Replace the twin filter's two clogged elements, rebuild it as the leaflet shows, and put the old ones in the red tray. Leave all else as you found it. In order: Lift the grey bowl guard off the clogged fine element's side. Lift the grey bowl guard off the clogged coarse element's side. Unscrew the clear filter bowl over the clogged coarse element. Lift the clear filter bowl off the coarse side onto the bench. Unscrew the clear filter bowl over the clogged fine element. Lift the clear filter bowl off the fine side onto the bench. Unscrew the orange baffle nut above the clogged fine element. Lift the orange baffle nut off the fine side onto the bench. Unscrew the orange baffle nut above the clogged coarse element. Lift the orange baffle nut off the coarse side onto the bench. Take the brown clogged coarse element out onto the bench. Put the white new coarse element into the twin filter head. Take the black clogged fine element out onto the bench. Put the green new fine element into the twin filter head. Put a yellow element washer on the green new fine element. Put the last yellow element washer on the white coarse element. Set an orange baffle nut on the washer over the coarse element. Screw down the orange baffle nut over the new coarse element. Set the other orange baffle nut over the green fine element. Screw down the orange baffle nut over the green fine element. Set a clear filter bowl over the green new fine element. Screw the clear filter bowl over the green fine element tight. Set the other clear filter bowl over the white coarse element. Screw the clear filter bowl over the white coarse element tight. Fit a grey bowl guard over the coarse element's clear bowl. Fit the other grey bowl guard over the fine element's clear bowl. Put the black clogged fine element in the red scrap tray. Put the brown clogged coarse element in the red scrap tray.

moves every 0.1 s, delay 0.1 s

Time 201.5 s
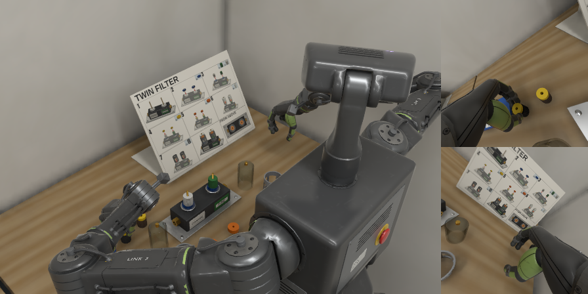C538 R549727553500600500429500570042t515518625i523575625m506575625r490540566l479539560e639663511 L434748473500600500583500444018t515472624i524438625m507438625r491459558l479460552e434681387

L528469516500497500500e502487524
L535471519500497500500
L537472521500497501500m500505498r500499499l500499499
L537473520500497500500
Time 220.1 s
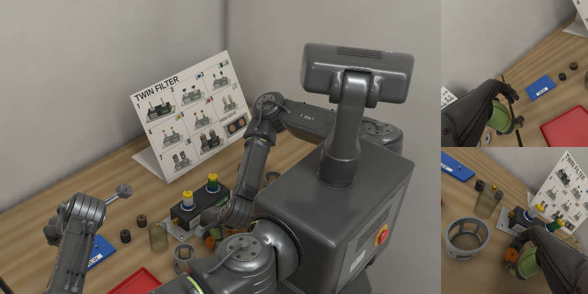C538 R494750467500600500444500583026t515526624i524568625m507567625r491541557l479541552e536675512 L420710425500600500571500430035t515478624i524428625m507428626r490460566l479461560e442663331

R497458506500482500500i499493498m499494498
R495458509499482500500t501511497i499493498m499494498r499501499
R492458512499482500500t501509498i499495499m500495499r500502499
R489462517500482500500t501508498m500496499
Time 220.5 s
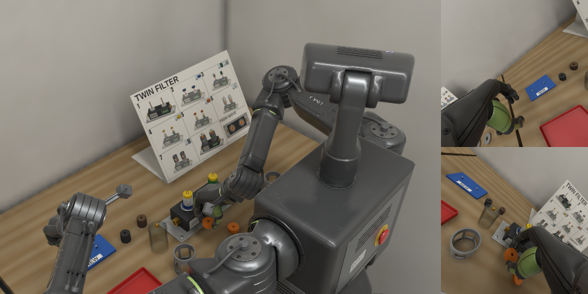C538 R491731472500600500422500563026t515526624i524568625m506567626r490543556l478541551e544658519 L420709425500600500571500430035t515478624i524428625m507428626r490460566l479461560e442663331

R486467522500481500500
R482475526500481500500m500497498
R479484531500482500500t500508498
R479493532500483500500m500497499
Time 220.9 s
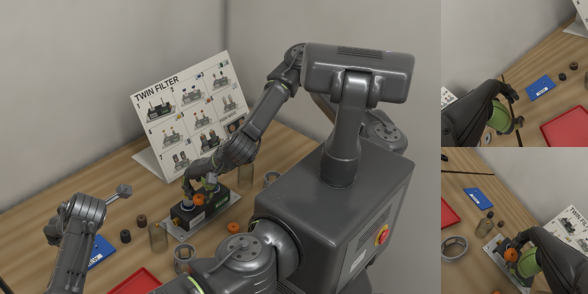C538 R483722483501600500408501539026t515526624i524568626m506567625r490543556l478541551e557648524 L420709425500600500571500430035t515478624i524428625m507428626r490460566l479461560e442663331

R483503527500484501500t500510498i499494499m500496499
R488507520500488501500t501512497i499494498m500495498
R495505510
R500501502t501511497
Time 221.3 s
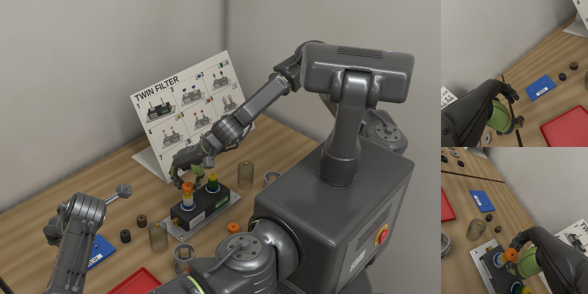C538 R478724490500600500404500526026t515527624i524568625m506567625r490543556l478541551e562649526 L420710425500600500571500430035t515478624i524428625m507428626r490460566l479461560e442663331

R502499499500500501500t501513497i499493499m500495499
Rm500494499
hold
R501500500
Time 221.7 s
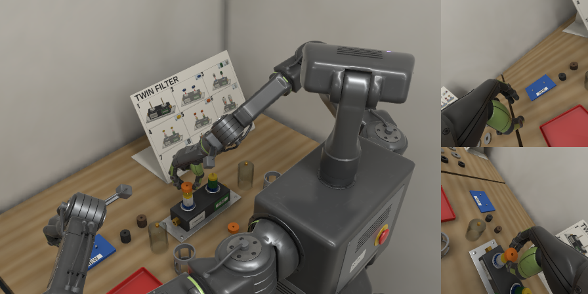C538 R478724490500600500403500526026t515527624i524568626m507567626r490543556l478541551e562649526 L420709425500600500571500430035t515478624i524428625m507428626r490460566l479461560e442663331

R501502501t501511497m499495498
R502504500t501510498i499494498
R502504500t501508498i499495498m500496498
R502503500
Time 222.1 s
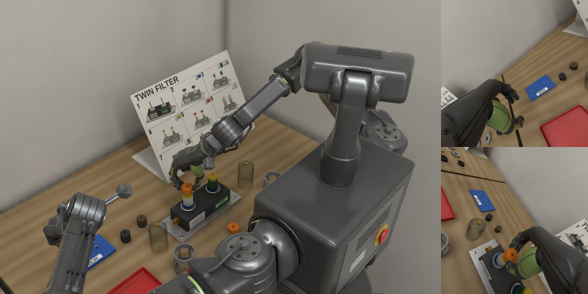C538 R478726490500600500404500526026t515526624i523568625m506567625r490543556l478541551e562650526 L420710425500600500571500430035t515478624i524428625m507428626r490460566l479461560e442663331

R501503500t501510498
R501502500t501513497i499494499m500495499
Rt502514497i499493499
Rm500494498
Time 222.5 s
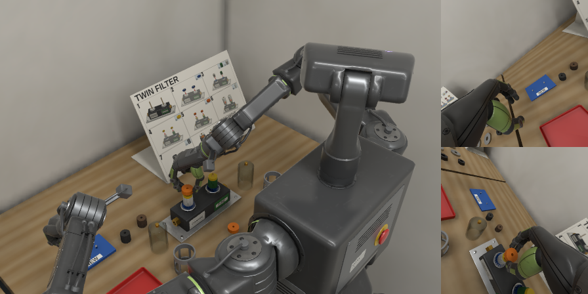C538 R478727490500600500404500526026t515527624i523568625m506567625r490543556l478541551e561651526 L420710425500600500571500430035t515478624i524428625m507428626r490460566l479461560e442663331

hold
Rt501511497m500495498
R502501500t500510497i500494498
R502503500t500509498m500496499
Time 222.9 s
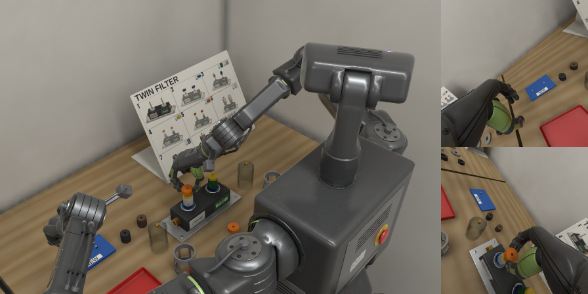C538 R478727490500600500404500526026t515526624i523568625m506567625r490543556l478541551e561651526 L420710425500600500571500430035t515478624i524428625m507428626r490460566l479461560e442663331

R502504500500510500500t500510498
R501503499500532499500t501513497i499493499m499495498
R501501499500549500500m499494498
R501501499500556500500t502513497e457509480
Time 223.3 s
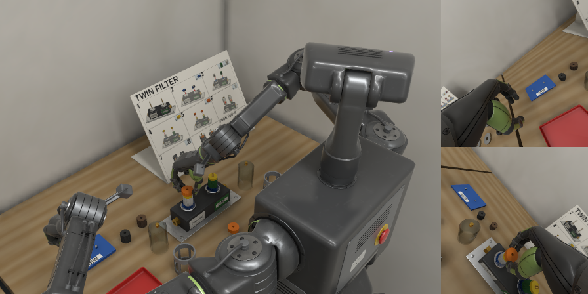C538 R478728490500600500421500562026t514527624i524568625m506567625r490543556l478541551e553655524 L420709425500600500571500430035t515478624i524428625m507428626r490460566l479461560e442663331

R502501499500557500500 Le499499500
R502501499500557499500
R501501500500557499500t503512497i499494498m500495498
R501501499500557499500t503511497e465507470
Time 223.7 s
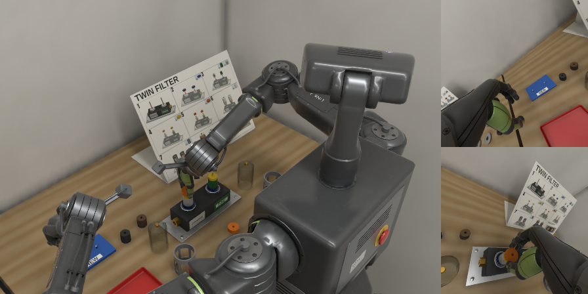C538 R478728490500600499503501600026t514526624i524567625m506567625r490543556l478541551e536660514 L420710425500600500571500430035t515478624i524428625m507428626r490460566l479461560e442663331

R501501499500557499500t503511498i499495499m500496499e467488468
R501500499500557500500t503513497i499494499m500495499e471481468
R500500499500557500500i499493499e480502477
R500500500500556500500m500494498e489532488 Le500499500
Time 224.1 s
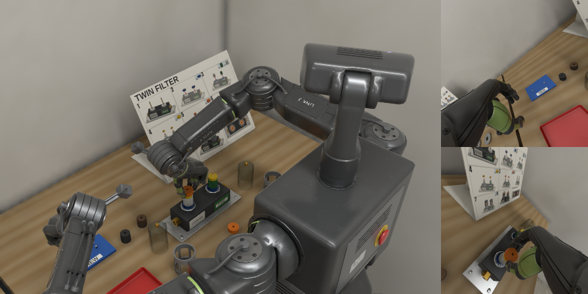C538 R477728490500600500569500572026t515527624i524569626m506567625r490543556l478541551e525657502 L420710425500600500571500430035t515478624i524428625m507428626r490460566l479461560e442663331

R501501501499556500500t502512497i499492498
R501501501499556500500t501511497
R501501501500556500500e497510496
R501501500500557500500
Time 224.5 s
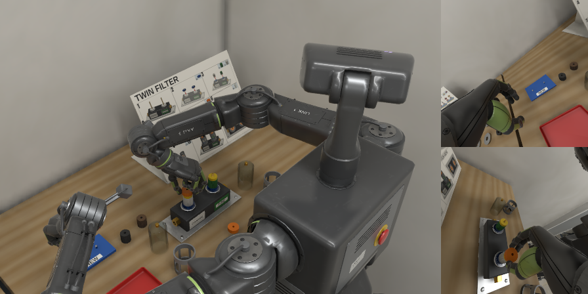C538 R477728490500600500600500499026t515527624i524568625m506567625r490543556l478541551e523666500 L420710425500600500571500430035t515478624i524428625m507428626r490460566l479461560e442662331

R501500501500557501500e509503512
R501501501499557501500t502513496
R501501501499557501500
R501500501499556501500
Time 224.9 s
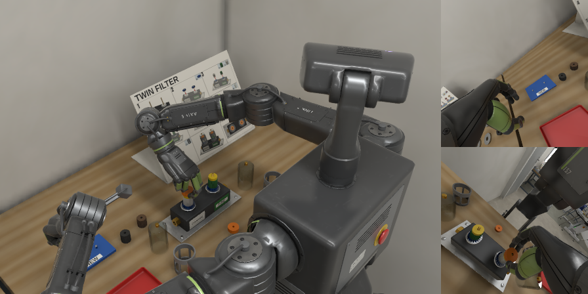C538 R477729490500600500558500418026t515527624i524568625m506566625r490543556l478541551e531668508 L420709425500600500571500430035t515478624i524428625m507428626r490460566l479461560e442662331

R502500501500557500500
R502500501500557500500
R502500501500557501500
R502500501500557502500
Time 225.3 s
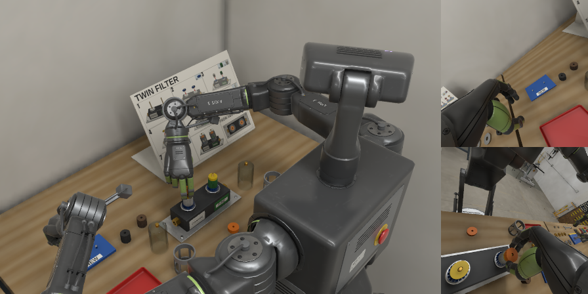C538 R477729490501600501479501402026t515526624i524568625m506566625r490543556l478541551e549669522 L420710425500600500571500430035t515478624i524428625m507428626r490460566l479461560e442662331

R502500500499546502500
R502500500499524501500
hold
R501500500500501501500
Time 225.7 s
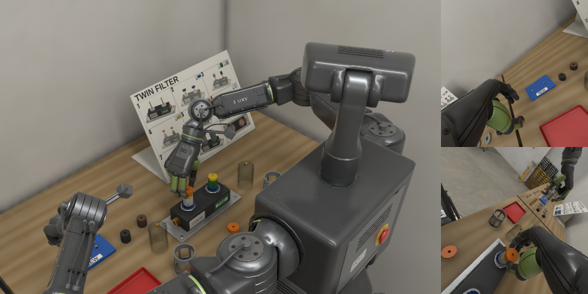C538 R477729490501600500449500414026t515526624i524567625m506566625r490543556l478541551e559667526 L420709425500600500571500430035t515478624i524428625m507428626r490460566l479461560e442662331

hold
hold
R502500500500498500500t501508498i500496499m500498499
R502500500500496500500t500501500i500499500m500499500
